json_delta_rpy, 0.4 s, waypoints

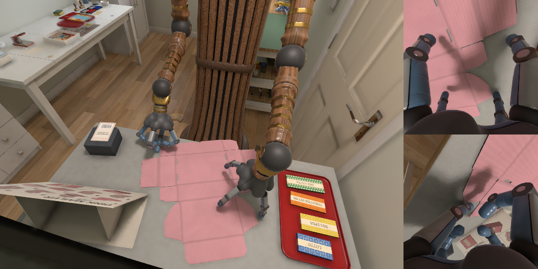R 552 -221 18, 54 0 -84, 84 -1 54, 17, tips 0 -3 180, 34 0 132, 0 34 132, -34 0 132. L 674 185 44, -11 -13 -99, -70 71 -1, 195, tips 0 110 179, 110 0 179, 0 -110 179, -110 0 179. Base. Camera 1044 73 751, -65 -11 -75, -21 98 3

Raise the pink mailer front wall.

{"right": {"position": {"x": -0.5, "y": -0.4, "z": -3.8}, "rotation": {"roll": 0.0, "pitch": 0.1, "yaw": 0.0}, "thumb": {"thumb_x": 0.0, "thumb_y": -1.1, "thumb_z": 0.8}, "middle": {"middle_x": 0.0, "middle_y": 0.1, "middle_z": 0.2}, "ring": {"ring_x": -0.1, "ring_y": 0.0, "ring_z": -0.1}}, "left": {"position": {"x": -0.4, "y": 0.5, "z": -9.2}, "rotation": {"roll": 0.2, "pitch": 0.4, "yaw": 0.0}, "index": {"index_x": 0.0, "index_y": -0.1, "index_z": 0.0}, "middle": {"middle_x": -0.2, "middle_y": 0.1, "middle_z": -0.1}, "ring": {"ring_x": 0.1, "ring_y": 0.1, "ring_z": 0.1}}, "base": {"forward": 0.2, "left": 0.0, "turn_left": 0.0}}
